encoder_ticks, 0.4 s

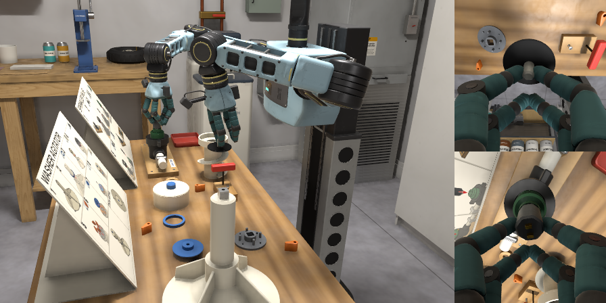R joints 105 31 -101 94 -77 86 32, 485 -102 155, -1 0 -100, -88 -47 0, 21, tips 19 -19 130, 19 18 130, -19 4 130, -19 -6 130. L joints 127 71 -111 112 -67 108 -49, 372 319 230, -21 0 -98, 0 -100 0, 6, tips 19 9 130, 19 -13 130, -19 -7 130, -19 4 130. Torso joints 624. Base. Camera 636 1230 568, -26 -89 -37, -96 27 2
3244,2405,896,3117,1172,3024,2418,21,19,-19,130,19,18,130,-19,4,130,-19,-6,130,3489,2861,789,3319,1291,3278,1495,6,19,9,130,19,-13,130,-19,-7,130,-19,4,130,624,0,0,2048

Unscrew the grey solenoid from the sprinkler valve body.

3237,2422,910,3140,1159,3034,2201,6,19,5,118,20,-19,107,-19,-32,102,-19,29,103,3488,2860,788,3319,1291,3277,1494,0,19,-4,124,19,7,120,-19,13,119,-19,-16,118,625,0,0,2048
